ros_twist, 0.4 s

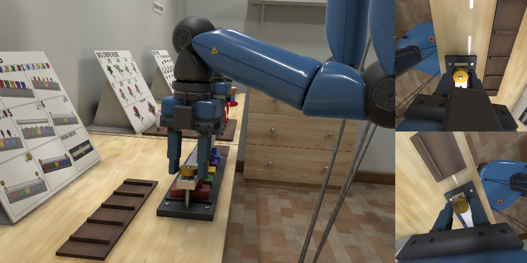R 360 -278 808, 0 0 -100, -97 26 0, 41. L 360 101 805, 0 0 -100, 98 -19 0, 41. Camera 264 846 1016, 11 -98 -19, -99 -12 5

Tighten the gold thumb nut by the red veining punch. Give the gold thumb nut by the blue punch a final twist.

right_twist: {linear: {x: 0.000, y: 0.000, z: -0.001}, angular: {x: 0.00, y: 0.00, z: 0.00}}
right_gripper: {position: 0.035}
left_twist: {linear: {x: 0.000, y: 0.000, z: -0.001}, angular: {x: -0.01, y: 0.00, z: 0.00}}
left_gripper: {position: 0.038}
